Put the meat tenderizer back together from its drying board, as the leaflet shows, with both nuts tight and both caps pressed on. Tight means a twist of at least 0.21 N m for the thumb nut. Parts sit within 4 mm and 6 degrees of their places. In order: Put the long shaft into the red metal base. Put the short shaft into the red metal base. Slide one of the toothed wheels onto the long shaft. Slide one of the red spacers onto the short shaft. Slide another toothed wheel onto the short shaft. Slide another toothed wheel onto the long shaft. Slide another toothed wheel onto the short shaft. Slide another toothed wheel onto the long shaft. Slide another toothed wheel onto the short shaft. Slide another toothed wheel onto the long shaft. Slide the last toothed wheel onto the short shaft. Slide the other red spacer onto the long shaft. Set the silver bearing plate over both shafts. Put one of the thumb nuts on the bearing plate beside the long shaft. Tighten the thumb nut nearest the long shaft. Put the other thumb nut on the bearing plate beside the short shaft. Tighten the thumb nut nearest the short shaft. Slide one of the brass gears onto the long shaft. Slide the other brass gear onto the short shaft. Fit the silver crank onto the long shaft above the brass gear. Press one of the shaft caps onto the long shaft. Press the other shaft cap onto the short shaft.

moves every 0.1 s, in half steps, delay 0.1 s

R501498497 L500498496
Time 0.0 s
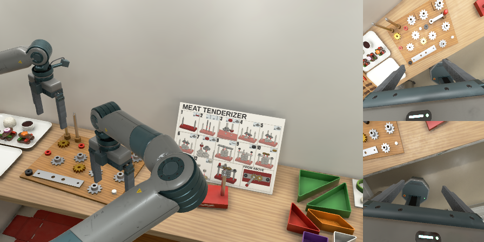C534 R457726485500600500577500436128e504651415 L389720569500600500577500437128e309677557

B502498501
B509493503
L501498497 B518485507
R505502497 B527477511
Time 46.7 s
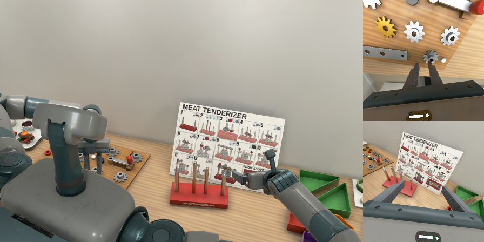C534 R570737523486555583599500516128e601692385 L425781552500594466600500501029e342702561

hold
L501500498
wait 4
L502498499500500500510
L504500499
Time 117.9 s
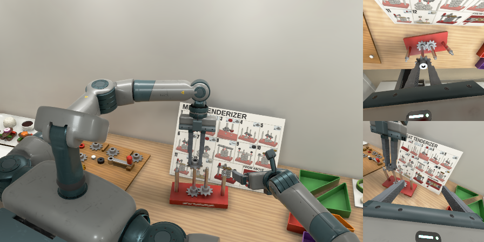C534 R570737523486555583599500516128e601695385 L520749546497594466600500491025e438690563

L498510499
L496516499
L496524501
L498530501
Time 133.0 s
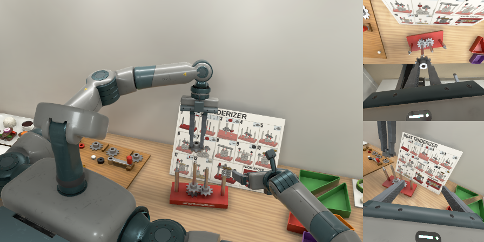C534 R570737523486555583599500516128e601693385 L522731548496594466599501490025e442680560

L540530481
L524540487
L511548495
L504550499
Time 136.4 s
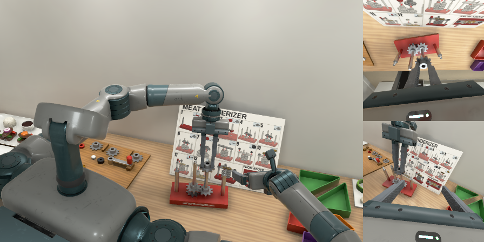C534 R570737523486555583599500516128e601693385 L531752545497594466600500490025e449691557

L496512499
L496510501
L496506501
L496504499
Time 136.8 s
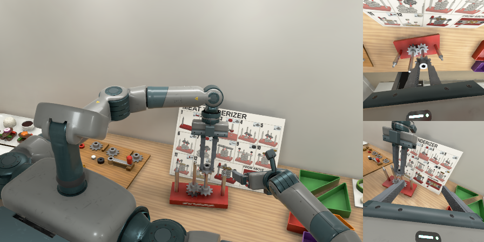C534 R570737523486555583599500516128e601693385 L531754545497594466600500490025e449693557

hold
hold
hold
L498500499
L498502499
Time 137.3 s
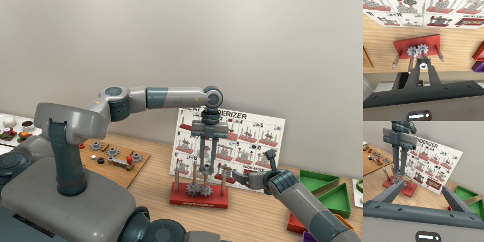C534 R570737523486555583599500516128e601693385 L531755545497594466600500490025e449693557

L498508499
L498514499
L498522499
L498528499
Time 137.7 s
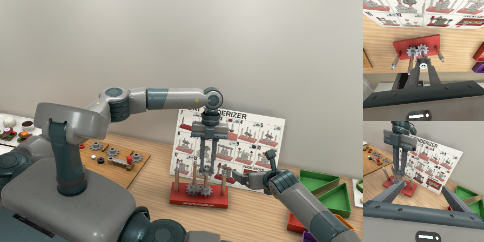C534 R570737523486555583599500516128e601693385 L531757545497594466600500490025e449694557

L498536499
L498540499
L498542499
L498542499
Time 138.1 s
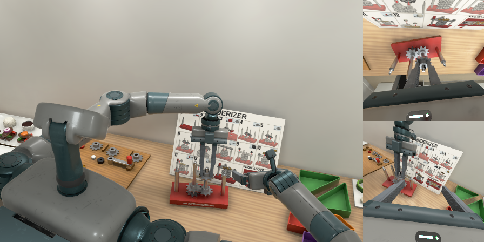C534 R570737523486555583599500516128e601693385 L531762545497594466600500490025e449697557

L497542497
L498542499
L499538498
L499536498
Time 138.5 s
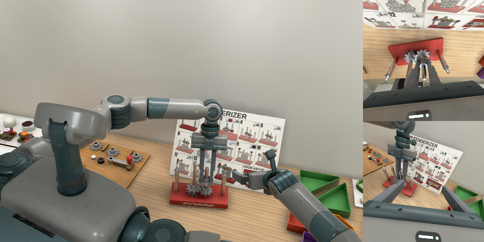C534 R570737523486555583599500516128e601693385 L532769545497594466600500490025e450701557

L499530496
L499524496
L498516499
L498510499
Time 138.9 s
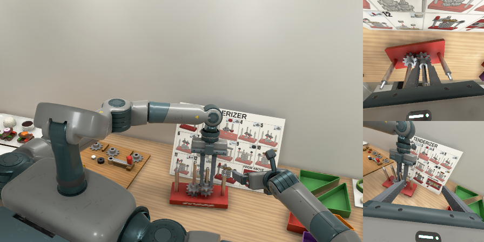C534 R570737523486555583599500516128e601693385 L532774545497594466600500490025e450704556

hold
hold
L498502499500500500514
L498502499500500500506
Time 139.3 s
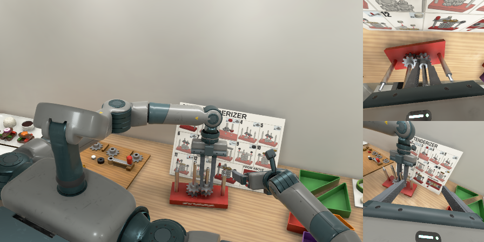C534 R570737523486555583599500516128e601693385 L532775545497594466600500490025e450705556

hold
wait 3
L496494499
L495486497
L495470497
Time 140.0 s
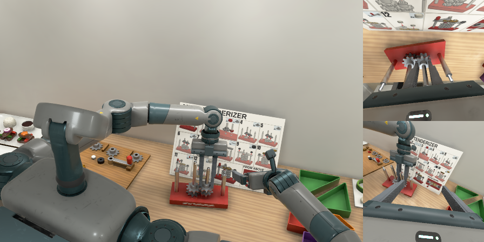C534 R570737523486555583599500516128e601693385 L532775545496594466600500490031e450705556

L496450499
L498430499
L498414499
L498400499
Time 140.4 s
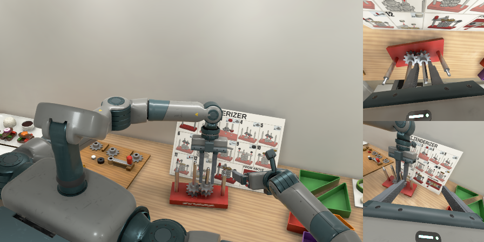C534 R570737523486555583599500516128e601693385 L532769545497594466600500490031e450702557

L496390499e503434497
Re501504504 L492386500
L488390503e501434496
L477408506
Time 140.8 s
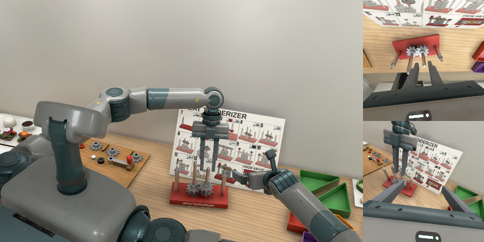C534 R570737523486555583599500516128e601692385 L532753545497594466600500490031e450692557

L465418509
L446436514500498500500
L427450520
L406470527500496500500
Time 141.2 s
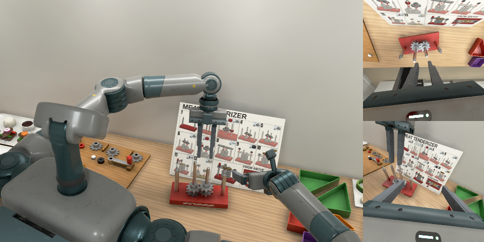C534 R570737523486555583599500516128e601693385 L528740546497594467600500490031e446684559

L389488534
L377500537498496501500
L371506535498496501500
L369508535498496501500
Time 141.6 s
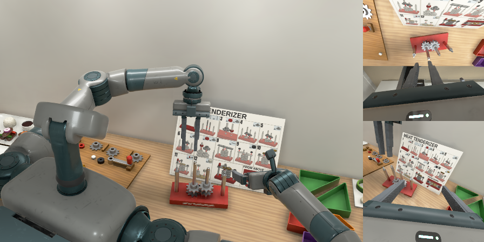C534 R570737523486555583599500516128e601693385 L512737551498594467600500492031e430683566

L369510535e378510531
L371514537500496500500
L374518538
L375524537501496502500
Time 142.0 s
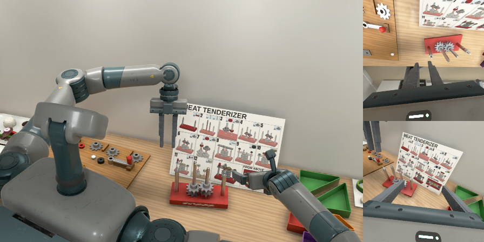C534 R570737523486555583599500516128e601693385 L493739557499594466600499494031e409685572

L377530537499496502500
L377534537
L375534537498496501500e387522497
Re502500506 L374532540
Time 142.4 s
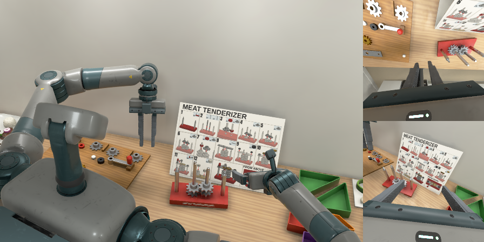C534 R570737523486555583599500516128e601694385 L474743563499594466600500497031e391688573

L374528540500496500500
L375526537500496500500
L375532537
L376534539501496502500
